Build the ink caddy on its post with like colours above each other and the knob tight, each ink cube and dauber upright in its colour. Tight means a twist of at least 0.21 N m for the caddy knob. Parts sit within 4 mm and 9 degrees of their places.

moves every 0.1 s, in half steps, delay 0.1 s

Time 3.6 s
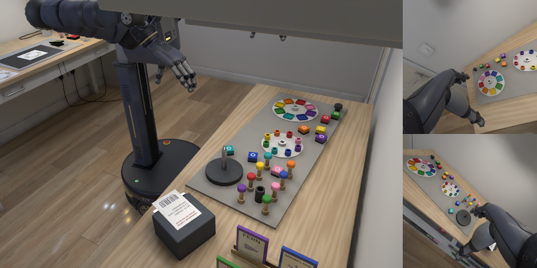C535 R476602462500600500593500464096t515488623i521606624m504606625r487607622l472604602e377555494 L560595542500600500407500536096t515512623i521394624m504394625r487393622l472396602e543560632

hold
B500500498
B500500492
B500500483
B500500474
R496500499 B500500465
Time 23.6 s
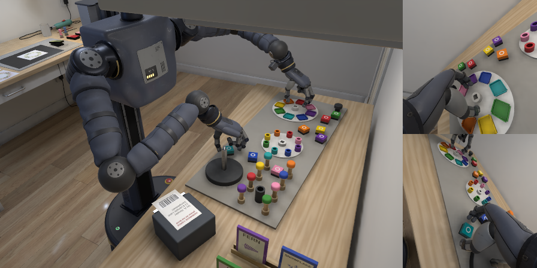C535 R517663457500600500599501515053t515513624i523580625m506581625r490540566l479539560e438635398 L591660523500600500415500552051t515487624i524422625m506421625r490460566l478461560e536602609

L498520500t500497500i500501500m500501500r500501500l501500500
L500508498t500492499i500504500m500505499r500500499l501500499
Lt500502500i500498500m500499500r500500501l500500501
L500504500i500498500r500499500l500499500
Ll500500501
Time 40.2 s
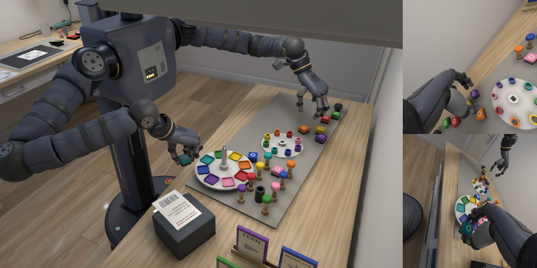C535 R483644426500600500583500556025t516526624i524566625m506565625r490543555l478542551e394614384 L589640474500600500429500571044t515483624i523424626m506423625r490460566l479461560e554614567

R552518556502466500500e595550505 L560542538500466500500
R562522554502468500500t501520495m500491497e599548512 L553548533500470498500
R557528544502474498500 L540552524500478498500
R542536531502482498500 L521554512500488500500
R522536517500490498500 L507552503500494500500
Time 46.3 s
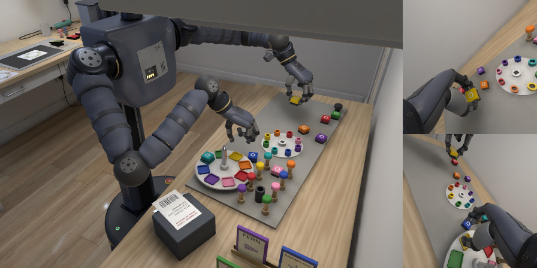C535 R528649451500600500599500489037t515520624i524573625m506573625r490540566l479539560e450634403 L582639497500600500423500563025t515475624i524436626m506435625r490457556l478458551e548609590

R544512478500530500500
R535516484500524500500
R521526491
R508534498498504498500e494508501
R500530498
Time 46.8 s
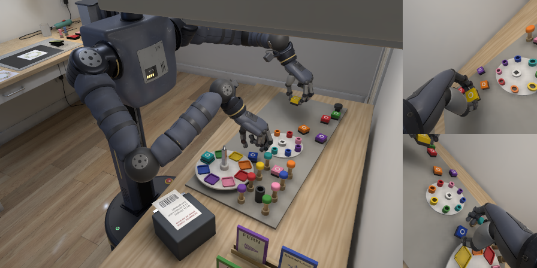C535 R536655447500600500596500472037t515520624i524573625m506573625r490540566l479539560e453635407 L582639497500600500423500563025t515475624i524436626m506435625r490457556l478458551e548609590

R498522498500502500500
hold
R500504500
hold
hold
R500504500
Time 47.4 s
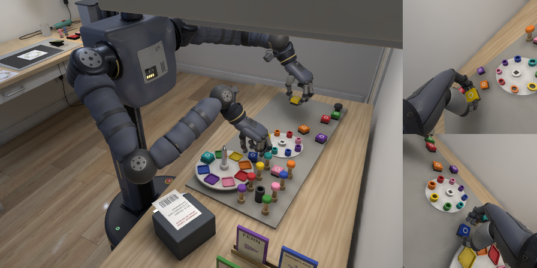C535 R536658447500600500596500471037t515520624i524573625m506573625r490540566l479539560e452636407 L582639497500600500423500563025t515475624i524436626m506435625r490457556l478458551e548609590

R502508500
R502516500
R502520500
R500520500
R498514500
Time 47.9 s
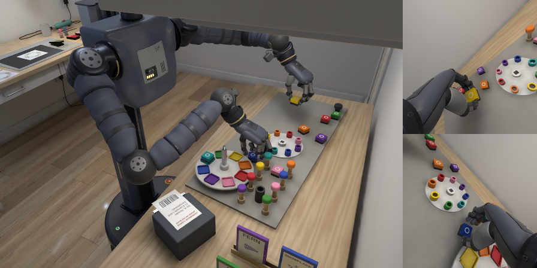C535 R537662447500600500596500471037t515520624i524573625m506573625r490540566l479539560e451638407 L582639497500600500423500563025t515475624i524436626m506435625r490457556l478458551e548609590

hold
R500502498
hold
hold
Rt500504500i499496500m500495500
Rt500505500
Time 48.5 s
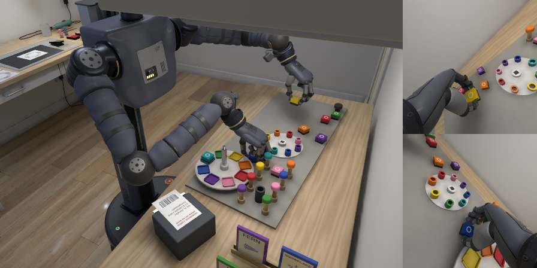C535 R536663447500600500596500472037t515521624i524573625m506573625r490540566l479539560e450638407 L582639497500600500423500563025t515475624i524436626m506435625r490457556l478458551e548609590

Rt500505500i500496500m500495500
Rt500505500i500496500m500495500
Rt500500499i500496500m500499500
Ri500496500
Rt500506499i500499500m500497499
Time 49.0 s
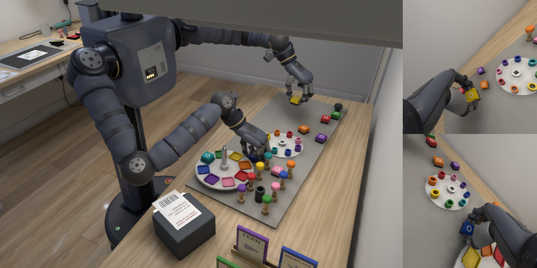C535 R536663447500600500596500471028t515524624i524567625m506567626r490540566l479539560e450638407 L582639497500600500423500563025t515475624i524436626m506435625r490457556l478458551e548609590

Rt501515498i499497499m500493498r500500498l500501498
Rt502522495i499493498m500490496r500500497l501500497
R500498500t502521494i499491497m499489496l501500497
R500492500t502521494i499490497m499488496r500500497l501501497
R500482500r500500497l501500498
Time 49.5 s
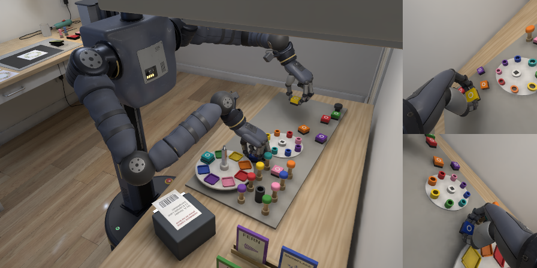C535 R536663447500600500596500471025t515527624i524567625m506567626r490540563l479539557e451638407 L582639497500600500423500563025t515475624i524436626m506435625r490457556l478458551e548609590

R498472500l500500498
R498462500r500500497l500500498
R500454500
R498450502500496500500r500501497l500501498
R482456510500488500500
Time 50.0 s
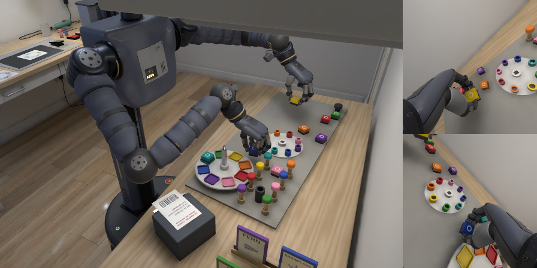C535 R536654447500600500596500472025t515527625i524567625m506566626r490540559l479540553e454634406 L582639497500600500423500563025t515475624i524436626m506435625r490457556l478458551e548609590

R463466517500480500500
R443480521500474500500t501521494r500501499l500501499
R431492522500468500500e456498471
R427496523500466500500
R424496519500464502500r500501499l500501499
